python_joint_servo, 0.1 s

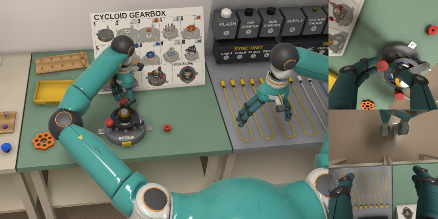R joints 139 66 -47 117 131 -115 7, 346 -136 206, 0 0 -100, 0 100 0, 126, tips 0 -75 146, 12 74 147, -12 74 147. L joints 127 75 -70 86 -80 104 -107, 580 274 91, 3 2 -100, -86 -52 -4, 26, tips 0 22 145, 12 -21 146, -12 -21 146. Torso joints 281. Base. Camera -418 302 1081, 68 -12 -72, -13 -99 4
right.servo_j([2.418, 1.160, -0.826, 2.045, 2.283, -2.008, 0.114])
right.gripper.move(0.126)
right.move_thumb(0.000, -0.075, 0.146)
right.move_index(0.012, 0.074, 0.147)
right.move_middle(-0.012, 0.074, 0.147)
left.servo_j([2.214, 1.301, -1.217, 1.504, -1.395, 1.816, -1.865])
left.gripper.move(0.026)
left.move_thumb(0.000, 0.022, 0.145)
left.move_index(0.012, -0.021, 0.146)
left.move_middle(-0.012, -0.021, 0.146)
torso.move(0.281)
base.move(0.000, 0.000, 0.000)

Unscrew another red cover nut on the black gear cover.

left.servo_j([2.180, 1.310, -1.171, 1.513, -1.402, 1.816, -2.371])
left.move_index(0.012, -0.020, 0.146)
